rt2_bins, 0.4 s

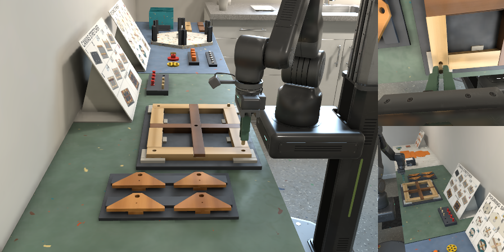R 286 281 930, 0 0 -100, 0 -100 0, 9. Base. Camera 468 1238 1396, -3 -91 -42, -100 3 2

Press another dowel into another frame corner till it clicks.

0 128 127 126 128 128 128 255 128 128 128
